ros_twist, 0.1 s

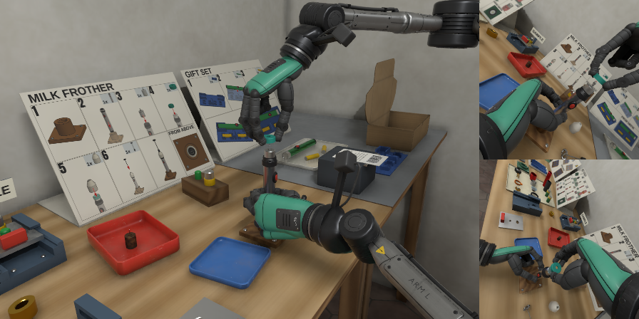R 532 33 200, 0 0 -100, 58 82 0, 17, tips 16 30 124, 24 62 126, 6 61 125, -10 43 56, -22 41 51. L 528 37 89, 63 -75 -17, -77 -64 -1, 16, tips 15 -30 124, 17 -60 125, 6 -61 125, -10 -43 56, -22 -41 51. Base. Camera 196 570 383, 56 -75 -34, -81 -59 -2

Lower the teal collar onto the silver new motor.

right_twist: {linear: {x: -0.002, y: -0.004, z: -0.010}, angular: {x: 0.08, y: -0.03, z: 0.00}}
right_gripper: {position: 0.002}
right_thumb: {thumb_x: 0.000, thumb_y: 0.000, thumb_z: 0.000}
right_index: {index_x: 0.000, index_y: 0.000, index_z: 0.000}
right_middle: {middle_x: 0.000, middle_y: 0.000, middle_z: 0.000}
right_ring: {ring_x: 0.000, ring_y: 0.000, ring_z: 0.000}
right_little: {little_x: 0.000, little_y: 0.000, little_z: 0.000}
left_twist: {linear: {x: 0.000, y: 0.000, z: 0.000}, angular: {x: 0.00, y: 0.00, z: 0.00}}
left_gripper: {position: 0.001}
left_thumb: {thumb_x: 0.000, thumb_y: 0.000, thumb_z: 0.000}
left_index: {index_x: 0.000, index_y: 0.000, index_z: 0.000}
left_middle: {middle_x: 0.000, middle_y: 0.000, middle_z: 0.000}
left_ring: {ring_x: 0.000, ring_y: 0.000, ring_z: 0.000}
left_little: {little_x: 0.000, little_y: 0.000, little_z: 0.000}
cmd_vel: {linear: {x: 0.000, y: 0.000}, angular: {z: 0.00}}
